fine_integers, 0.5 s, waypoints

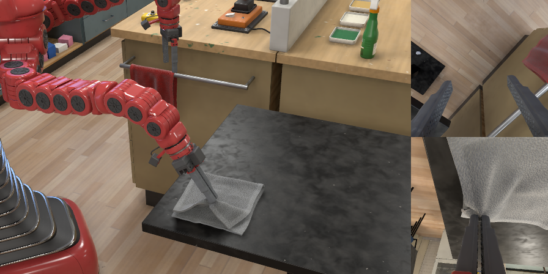R 464 -782 821, 41 -38 -83, 67 74 0, 4. L 592 -105 891, 0 0 -100, 0 100 0, 80. Camera -1 -1878 1702, 33 80 -51, 93 -38 0
46413,-78240,82138,9265,24052,-2849,372,59228,-10546,89120,15,-31381,-41,8000

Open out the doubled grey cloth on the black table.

48529,-75982,88051,9263,24076,-2813,549,59229,-10605,89106,12,-31370,-46,8000
